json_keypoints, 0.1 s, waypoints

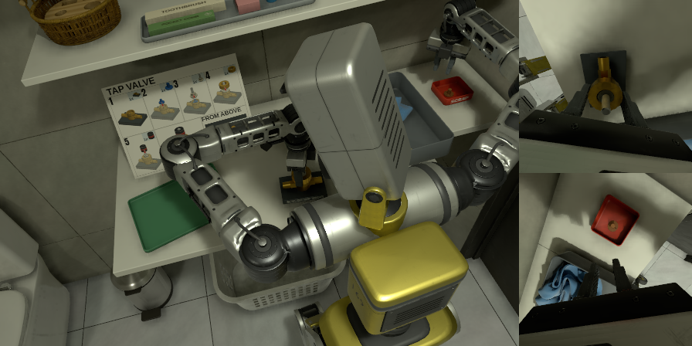R 510 -495 151, 14 -10 -99, -80 -60 -5, 26. L 360 36 75, 0 -1 -100, 86 -51 0, 55. Base. Camera -316 257 931, 64 -10 -76, -31 -94 -14
{"right": {"points": [493.7, -483.3, 269.3, 528.6, -481.2, 152.2, 491.9, -508.9, 149.8]}, "left": {"points": [360.0, 37.0, 195.1, 392.4, 17.4, 75.2, 327.7, 55.4, 75.0]}, "base": [0.0, 0.0, 0.000]}

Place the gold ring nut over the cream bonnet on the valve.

{"right": {"points": [493.3, -483.1, 269.4, 528.3, -481.4, 152.3, 491.6, -509.0, 150.0]}, "left": {"points": [360.1, 37.1, 186.6, 388.2, 20.0, 66.7, 332.1, 52.8, 66.5]}, "base": [-0.5, 0.1, 0.000]}
